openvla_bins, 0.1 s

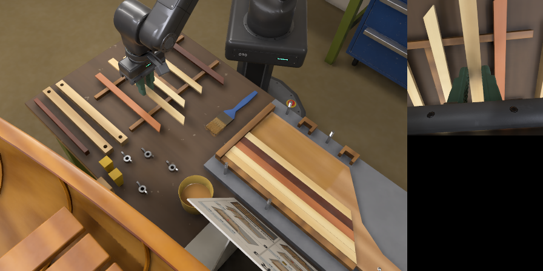R -153 -128 993, -3 53 84, -70 60 -40, 18. Base. Camera 846, 2 -53 -85

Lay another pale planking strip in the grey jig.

145 134 121 126 126 129 0 128 128 128
